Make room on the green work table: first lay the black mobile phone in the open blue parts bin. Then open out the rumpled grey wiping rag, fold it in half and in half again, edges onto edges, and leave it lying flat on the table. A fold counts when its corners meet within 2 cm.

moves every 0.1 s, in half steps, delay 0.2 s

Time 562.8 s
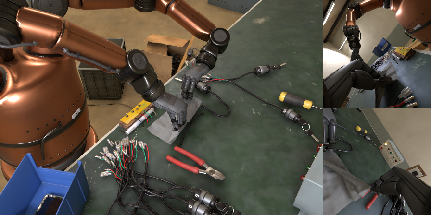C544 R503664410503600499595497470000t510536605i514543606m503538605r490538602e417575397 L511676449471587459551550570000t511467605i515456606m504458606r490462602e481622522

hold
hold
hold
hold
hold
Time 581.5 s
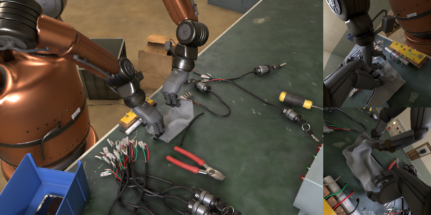C544 R484684422491599505585510448024t512521604i518558606m503557605r489558602e422580402 L500668434507599509561489579000t511467605i515456606m504458606r490462602e481587507

L481490475508510492500
L486496482508508494500e499494479
L492498492
hold
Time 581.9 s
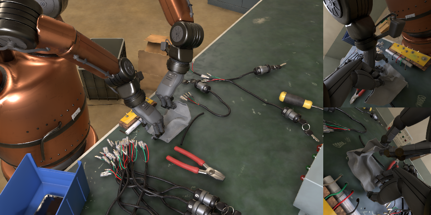C544 R484684422491599505585510448024t512521604i518558605m503557605r489558602e422580402 L496666429512598514565482574000t511467605i515456606m504458606r490462602e480584502

hold
hold
hold
hold
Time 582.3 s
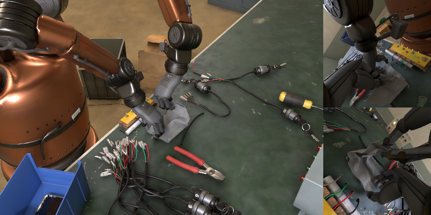C544 R484684422491599505585510448024t512521604i517558605m503557605r489558602e421580402 L496666429513598514565481573000t511467605i515456606m504458606r490462602e480584501

L500500498
Ri500501500
hold
Ri500501501
hold
R497498497500500498500
R491484488499498496500
R483466476496494493500i501501500
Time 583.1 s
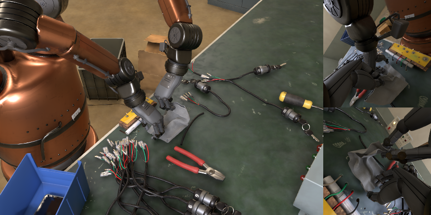C544 R484684422491599505585510448024t512521604i517558606m503557605r489558602e421580402 L496666429512598514565481573000t511467605i515456606m504458606r490462602e480584501

R478456462496488491500i500499499
R475456455497480493500
R478458452497474495500
R482460455499470498500 L498502500502500499500
